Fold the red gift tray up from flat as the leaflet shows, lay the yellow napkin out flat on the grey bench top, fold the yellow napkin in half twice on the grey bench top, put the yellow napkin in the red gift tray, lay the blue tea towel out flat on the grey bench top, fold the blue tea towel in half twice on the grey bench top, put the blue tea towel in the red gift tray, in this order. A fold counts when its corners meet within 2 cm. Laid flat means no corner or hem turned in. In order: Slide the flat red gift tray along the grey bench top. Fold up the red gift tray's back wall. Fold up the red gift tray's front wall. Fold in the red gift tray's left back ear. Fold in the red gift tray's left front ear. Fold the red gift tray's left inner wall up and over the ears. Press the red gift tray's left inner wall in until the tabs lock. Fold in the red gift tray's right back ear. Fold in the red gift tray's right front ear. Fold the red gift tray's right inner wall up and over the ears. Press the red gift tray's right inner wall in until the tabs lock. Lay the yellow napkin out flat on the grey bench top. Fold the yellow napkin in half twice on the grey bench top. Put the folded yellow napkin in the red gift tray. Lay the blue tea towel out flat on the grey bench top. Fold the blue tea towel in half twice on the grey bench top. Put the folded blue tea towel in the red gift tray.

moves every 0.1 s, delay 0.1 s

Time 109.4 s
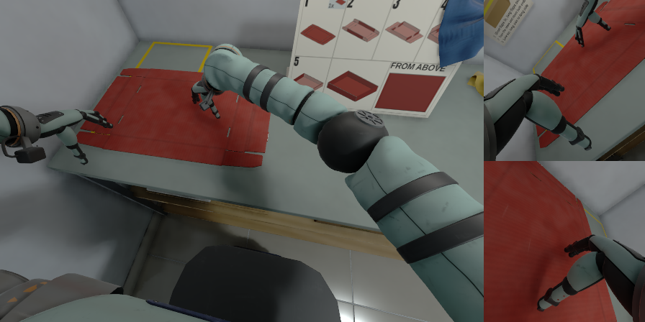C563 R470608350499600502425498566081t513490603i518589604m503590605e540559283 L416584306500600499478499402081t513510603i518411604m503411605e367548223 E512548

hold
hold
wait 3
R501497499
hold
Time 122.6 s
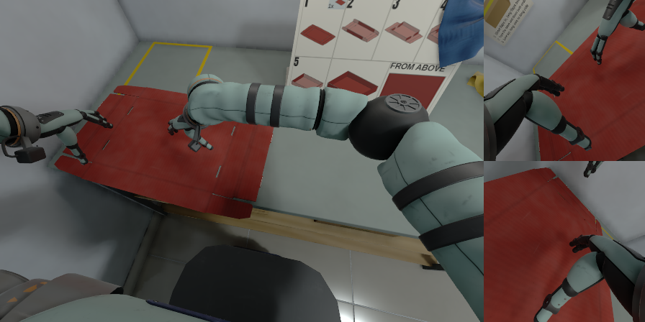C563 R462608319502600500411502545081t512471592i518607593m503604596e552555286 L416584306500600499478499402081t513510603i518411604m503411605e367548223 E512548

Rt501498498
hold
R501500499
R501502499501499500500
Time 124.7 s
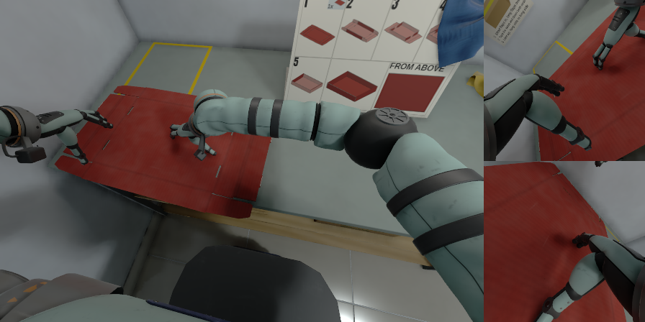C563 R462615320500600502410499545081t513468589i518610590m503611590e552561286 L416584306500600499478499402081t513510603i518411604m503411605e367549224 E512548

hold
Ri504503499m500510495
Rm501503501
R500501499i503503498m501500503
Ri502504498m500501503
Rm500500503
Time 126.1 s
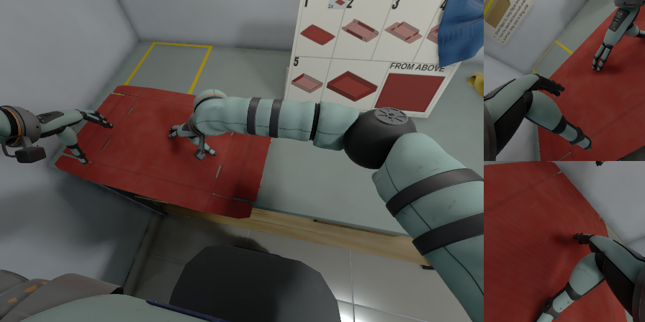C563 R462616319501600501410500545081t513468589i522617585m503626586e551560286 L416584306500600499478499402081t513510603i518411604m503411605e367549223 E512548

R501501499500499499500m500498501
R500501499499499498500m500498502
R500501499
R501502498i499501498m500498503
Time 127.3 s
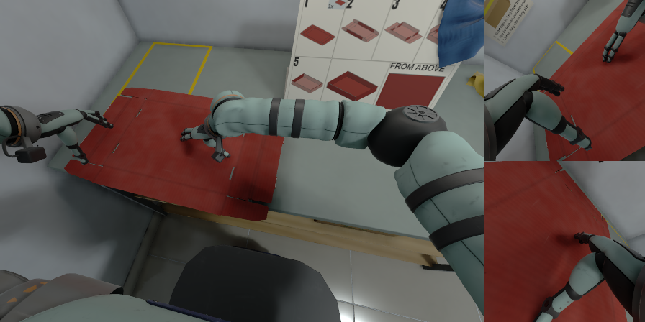C563 R473616317502600501410502543081t514468589i522618584m505625587e563561286 L416584306500600499478499402081t513510603i518411604m503411605e367549224 E512548

R520503495499499499500
R515503497
R509503498
hold
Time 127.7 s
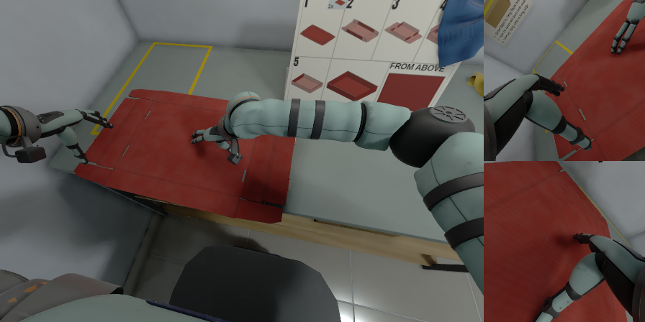C563 R481616316502600501409502541081t514468589i522618585m504625587e571561285 L416584306500600499478499402081t513510603i518411604m503411605e367549224 E512548

hold
Rm498500499
R503503498
R508503497m497499499
R514503496500499500500i500501498m497497501
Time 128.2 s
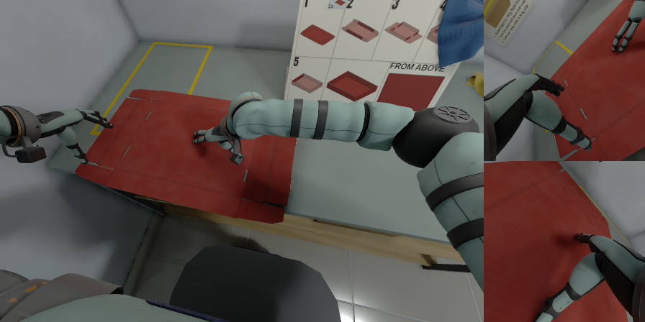C563 R482616315503600500409503541081t514468589i522618584m503627585e572560285 L416584306500600499478499402081t513510603i518411604m503411605e367549224 E512548

R521503495i500503495m497495504
R526503493i500505493m499494507
R528503493
R528503493i500499501m503499503
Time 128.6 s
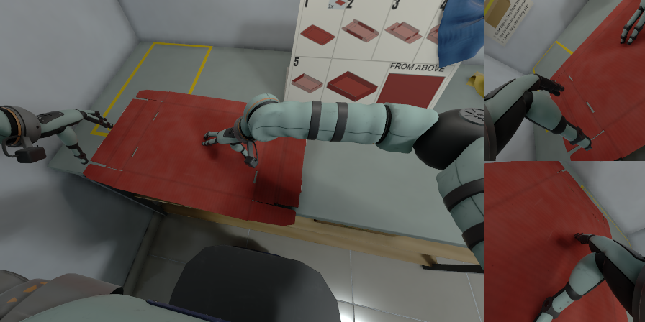C563 R492616313503600501409502541081t514468589i522621582m501626586e582560283 L416584306500600499478499402081t513510603i518411604m503411605e367549224 E512548

R529504493499499500500m505498503
R529504492m507496504
R529503492i500501498m506493506
R529503492i500505494m504491507
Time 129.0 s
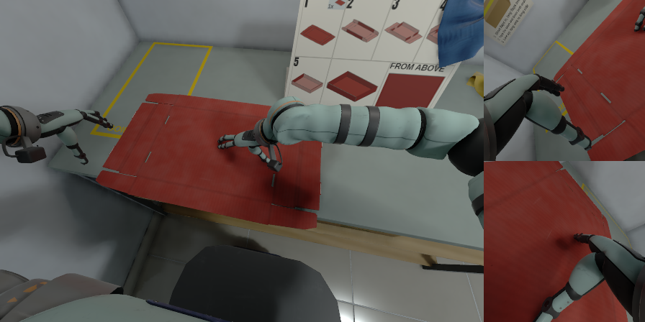C563 R503616310503600501408502540081t514468589i522618585m506626586e593559279 L416584306500600499478499402081t513510603i518411604m503411605e367549224 E512548

R529504492499499500500m500490508
R528504492
R529503493i500496504m492498501
R529504493m488498502
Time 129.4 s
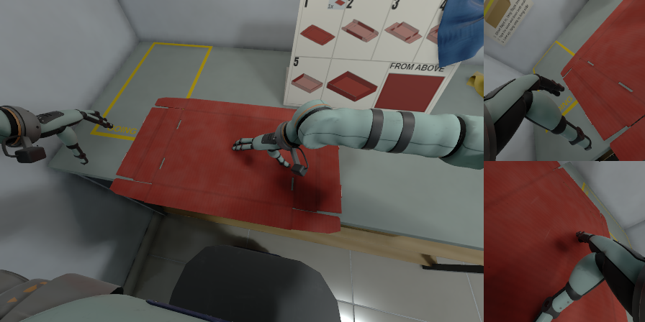C563 R515616307502600500408502539081t514468589i522622580m506625586e603558273 L416584306500600499478499402081t513510603i518411604m503411605e367549224 E512548

R529504493499499499500m486497503
R529503492m489495505
R529503492i500499502m496492507
R528503493i500498502m504491508
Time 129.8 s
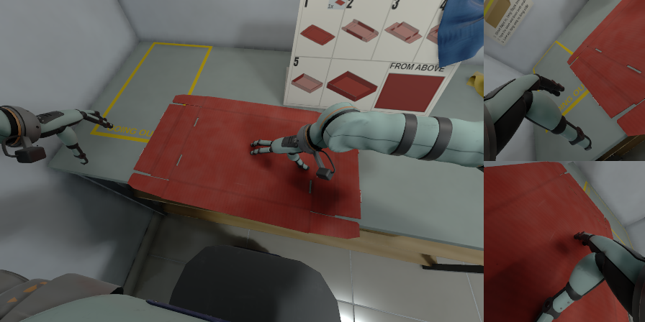C563 R527616304503600500408503538081t513468589i522618585m494626586e612556266 L416584306500600499478499402081t513510603i518411604m503411605e367549224 E512548

R523504494
R517504495
R510504497
R505504498
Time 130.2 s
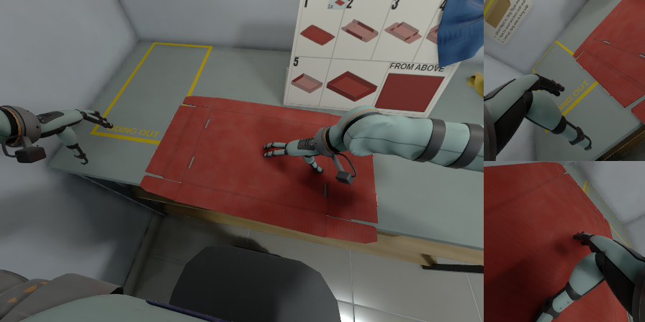C563 R533616303503600500408502538081t514468589i522617585m498625586e616555262 L416584306500600499478499402081t513510603i518411604m503411605e367549224 E512548

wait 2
Lm500501500
Li498500500m500513500
Li497500500m500540488
Li496500500m501547471
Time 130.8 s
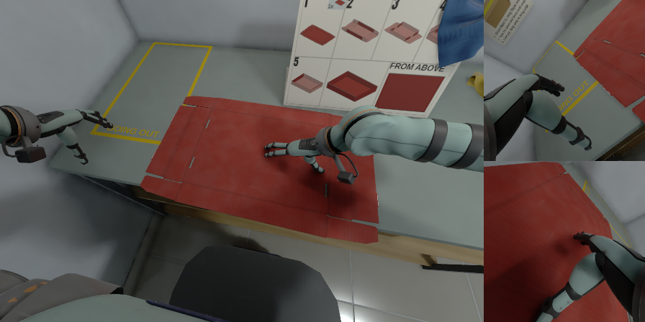C563 R533616303503600500408502538081t514468589i522617585m498626586e617555261 L416584306500600499478499402081t513510603i517411604m503418605e367549224 E512548

Li497500500m502537460
Li498500500m502517468
hold
hold
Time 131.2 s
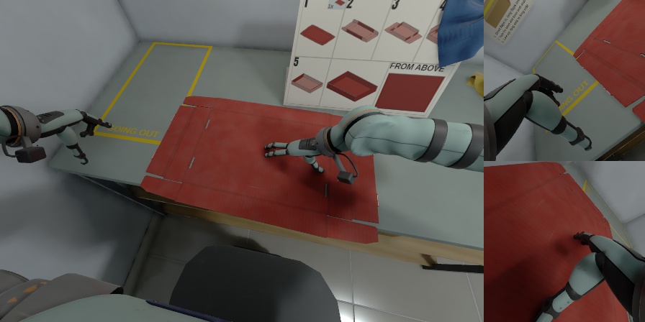C563 R533616303503600500408502538081t514468589i522617585m498626586e617555261 L416584306500600499478499402061t513510603i513411604m505463566e367549224 E512548

Lm500500498
Le500507502
Le501521504
Le503530506
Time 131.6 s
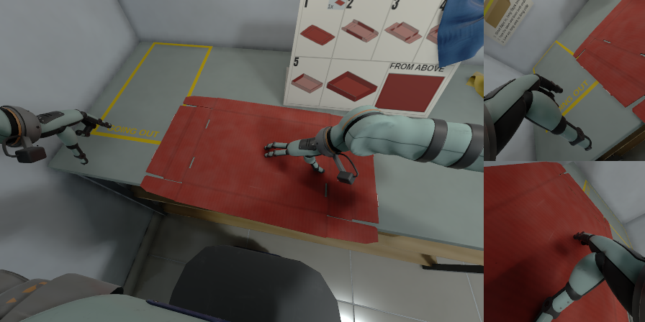C563 R533616303503600500408502538081t514468589i522617585m499626586e617555262 L416584306500600499478499402061t513511603i513411604m505463562e367553225 E512548

Le505534508
Ri500500501m509498502 Le506533510
Rm512497502 L504499501t500495501i500505501e505525514
Rm514495503 L511500507499500501500t500491500i499510499
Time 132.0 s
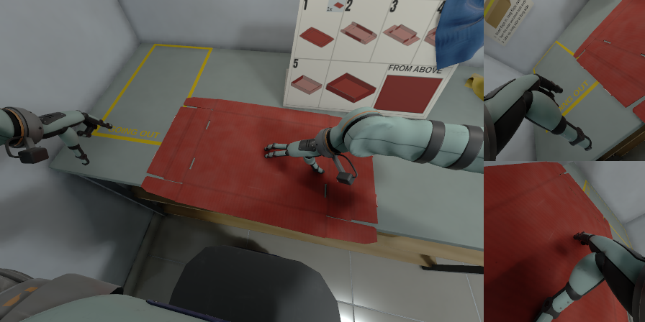C563 R533616303503600500408502538081t513468589i522617585m499626586e616555262 L416585307500600499478499402061t513511603i513411604m505463562e369565227 E512548

Rm514492505 L521500512498500501500t500489496i500511496
R501504498500499500500i499498501m509490507 L531499516498501500500t500487489i500512488e497475538
Ri498500499m502490509 L537500519498501500500t500488487i500511488
L540502521498501500500t500491491i500507492e505459549
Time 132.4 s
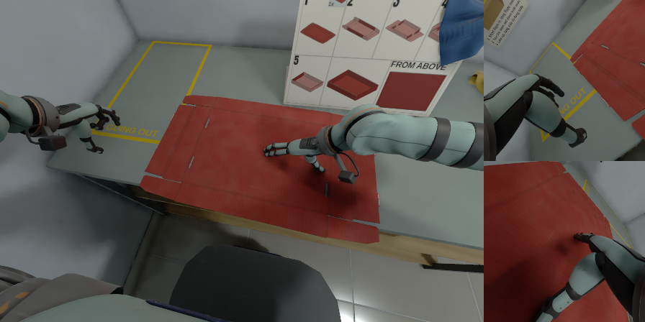C563 R533615303503600500408503539081t514468589i522617585m512624586e617554261 L426584312499600496478496403038t513496598i513428597m505463562e368555244 E512548

L538502519498501500500t500494499i500504499m500500499
R502504498i501499501m486500501 L532501516498501500500t500501500i500499499m500500501e513456540
Rm485500501e499502500 L526501515498500500500t500499499i500501499m500501500e513487536
Rm485498502 L527501517498500499500t500490497i501510496m500500498e516523540
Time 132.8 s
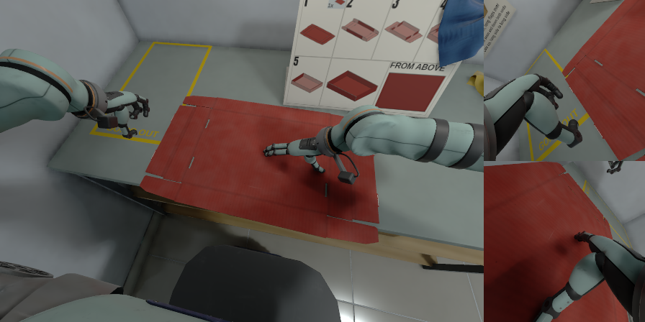C563 R533616303503600500408502538081t513468589i521617584m507626586e616555261 L441587320497600492477491403030t513490593i513432593m505463562e373540262 E512548

Rm486495504 L535503519498501499500t501480494i503519492m500500497
Ri500498503m491492506 L540503520498502500500t500500499i500501500m500499500
Ri500495506m498490508 L541502520498501501500t500507500i499492502m500500502
L540502520498501501500m500500502
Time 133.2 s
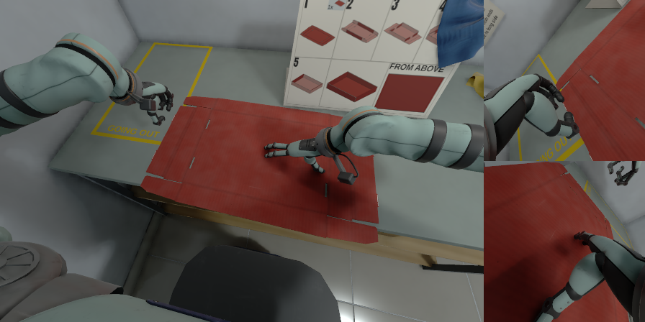C563 R533616303503600500407503537081t513468589i521617585m495626585e616555261 L456589329497599488476487404014t513480590i514442589m505463561e386554283 E512548

L539503519498501500500
Ri501503496m514498502 L538506518498500500500
Ri501505493m515498502 L538508518498500500500
Rm515497502 L538509519498500500500e540517524
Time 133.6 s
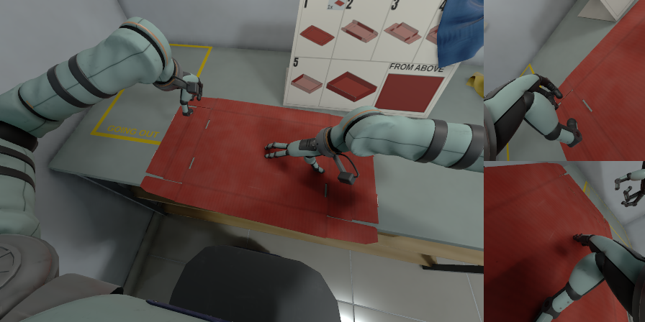C563 R533616303502600500407502538081t514468589i522616586m498625586e616555261 L471591336495599484475483405027t513488591i513434591m505463562e398559294 E512548

R501504498i500506493m514495503 L538509520498500500500
Ri499505493m509493506 L538510520498500500500
Ri499503496m503492508 L537510519498500500500
L535510519498500500500
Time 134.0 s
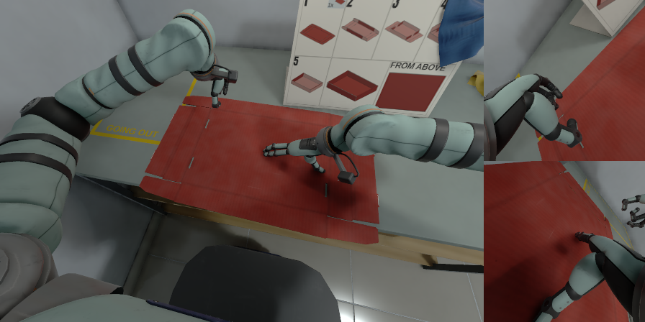C563 R533616303503600500408503539081t514468589i522622580m511626585e616554261 L490595345494598479475478406027t513488591i513433591m505463562e420564305 E512548

L535511519497499500500
L530511516
L523508512499500499500
L513505507
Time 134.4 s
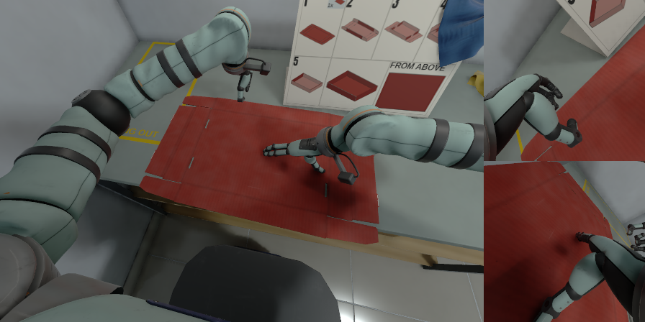C563 R533616302503600500408502539081t514468589i522621581m510626586e616555261 L504600353492596475476474407027t513488591i513433591m505463562e436565308 E512548

hold
hold
hold
hold
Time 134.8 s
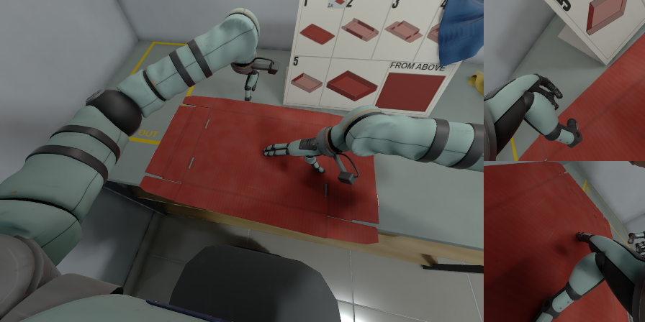C563 R533616302503600500408502538081t514468589i522621581m510626586e616555261 L506601354493596474475474407027t513488591i513433591m505463562e437565308 E512548

hold
hold
L500498499
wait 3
L500501500
L501505500
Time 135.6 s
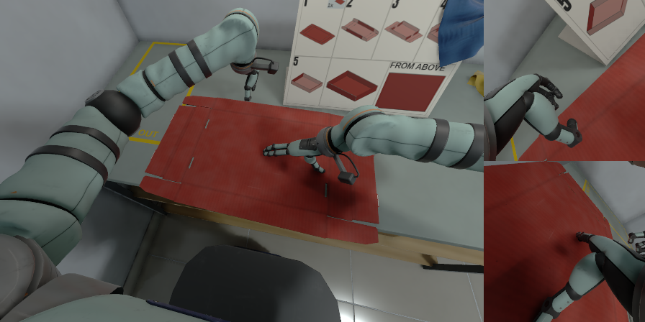C563 R533616302503600500408502538081t514468589i522622580m510626586e616555261 L506601354493597475475474407027t513488591i513433591m505463562e437566308 E512548

L502510500501500500500
L502513501502499500500
L502514501503499500500
L503513502
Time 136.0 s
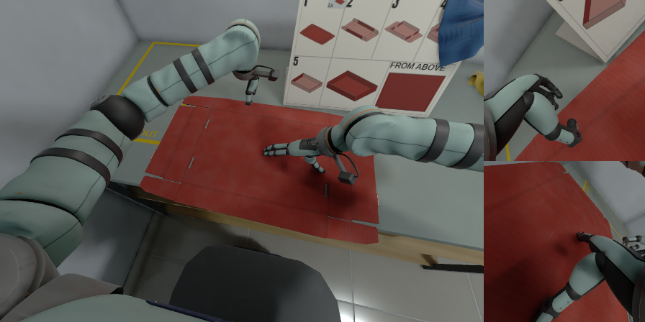C563 R533616302503600500408502538081t514468589i522622580m510626586e616555261 L507606355494597476476475406027t513488591i513433591m505463562e438568307 E512548

L502510502502500499500
L501507501
L500503500501500500500
hold
